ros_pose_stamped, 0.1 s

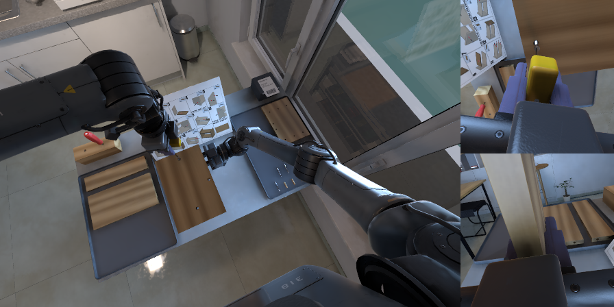R 466 38 207, 0 100 2, 100 0 0, 20. L 465 56 437, -2 0 -100, -94 34 2, 26. Base. Camera 209 -21 963, 30 -13 -94, -40 -92 0
right_pose: {position: {x: 0.4660, y: 0.0382, z: 0.2071}, orientation: {x: -0.496, y: -0.496, z: -0.504, w: 0.504}}
right_gripper: {position: 0.0202}
left_pose: {position: {x: 0.4655, y: 0.0564, z: 0.4366}, orientation: {x: 0.574, y: -0.819, z: -0.007, w: 0.007}}
left_gripper: {position: 0.0255}
base: {forward: 0.0000, left: 0.0000, turn_left: 0.000}

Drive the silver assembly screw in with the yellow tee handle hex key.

right_pose: {position: {x: 0.4670, y: 0.0388, z: 0.2069}, orientation: {x: -0.501, y: -0.495, z: -0.501, w: 0.503}}
right_gripper: {position: 0.0003}
left_pose: {position: {x: 0.4656, y: 0.0565, z: 0.4365}, orientation: {x: 0.574, y: -0.819, z: -0.007, w: 0.008}}
left_gripper: {position: 0.0000}
base: {forward: -0.0001, left: -0.0001, turn_left: 0.000}
